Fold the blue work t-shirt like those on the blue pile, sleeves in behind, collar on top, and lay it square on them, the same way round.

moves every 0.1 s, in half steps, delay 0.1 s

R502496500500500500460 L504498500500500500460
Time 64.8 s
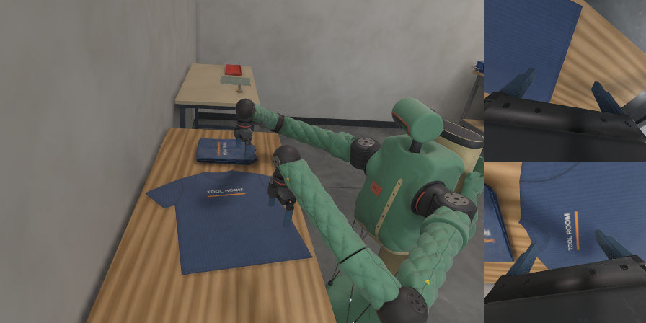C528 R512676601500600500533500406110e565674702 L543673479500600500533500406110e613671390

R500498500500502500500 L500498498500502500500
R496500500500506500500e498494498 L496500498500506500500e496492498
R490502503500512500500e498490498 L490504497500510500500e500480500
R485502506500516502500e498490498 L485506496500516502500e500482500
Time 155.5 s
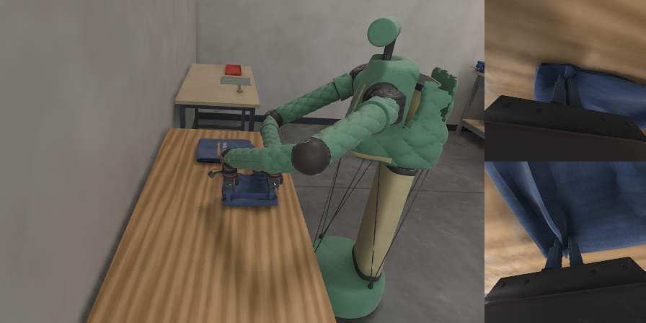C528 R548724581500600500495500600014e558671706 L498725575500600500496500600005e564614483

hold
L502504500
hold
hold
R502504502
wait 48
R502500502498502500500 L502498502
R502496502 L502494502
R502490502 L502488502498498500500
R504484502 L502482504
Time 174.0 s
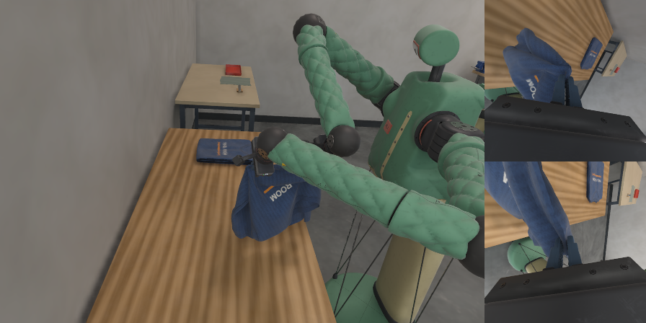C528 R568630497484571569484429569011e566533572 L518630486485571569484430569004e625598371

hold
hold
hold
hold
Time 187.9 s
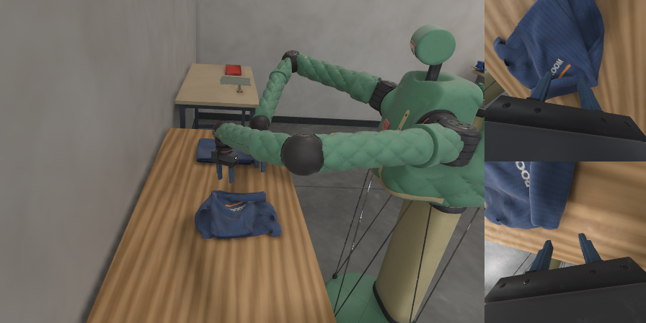C528 R533693595509598485453518586051e577586708 L495687551509599493416511553050e553598448

R489478511506468503500 L516508448502468504500e514510462
R489478509507468505500 L519512450502468504500
R487480509507468505500 L517512450500466504500
R485482512507468505500 L517514452500466504500
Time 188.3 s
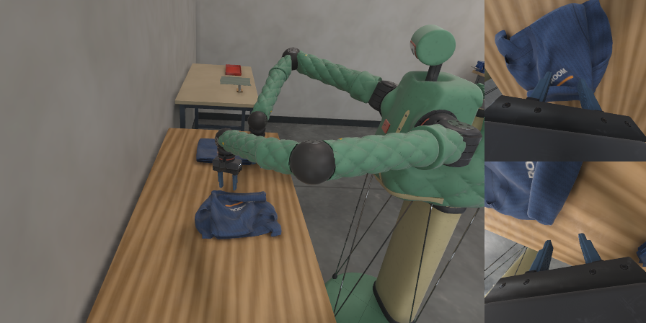C528 R531688597508599491433512573051e576582706 L499690541508600497405508531050e558598437

R485482512505468506500 L517516454500468504500
R485482512505466506500 L517520452500468504500e517514468
R485482512505468506500e491492487 L517520452500468504500e514512466
R483482512505468506500 L517520454500468504500e517516470
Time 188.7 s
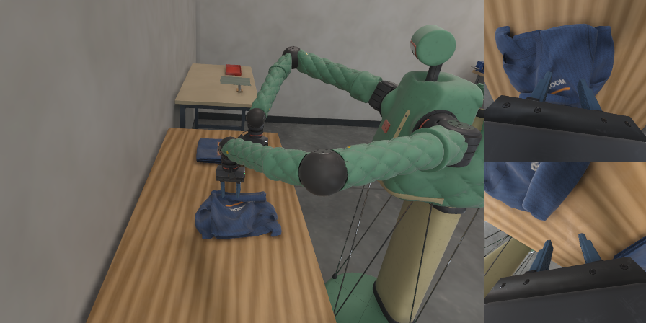C528 R527685600506600497417507555051e577581706 L502694531505600498400505508050e563599428

R483482510503468506500 L517520454501466506500e517518470
R487488509503470506500 L516522458500468504500e515520474
R487486507503474506500 L512514464500470504500e512510483
R491490507502478504500 L513518470498472504500
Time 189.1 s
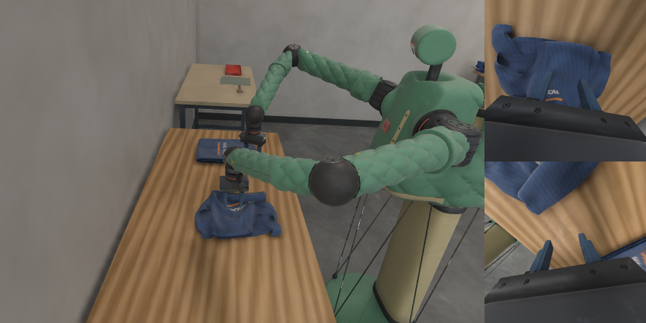C528 R523682603502600500406502535051e577578706 L504699522502600500401502483050e567600420

R491490507502482502500 L510510477500476502500
R494490505500488502500 L508506483500482502500
R496494502500492502500 L506506485500486502500
R500494500500494502500 L505502491
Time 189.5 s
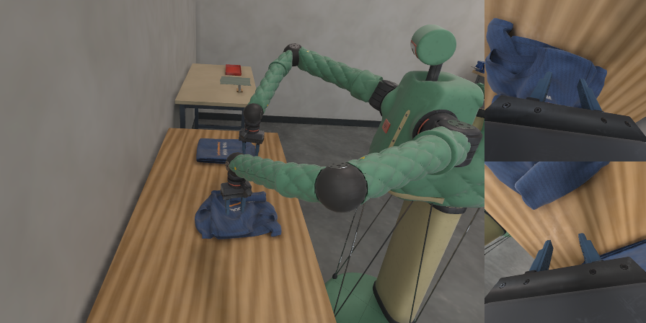C528 R521681604501600500403501524051e578578707 L506701518500600500405500468050e570601417

hold
hold
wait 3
R502498496 L502498500
hold
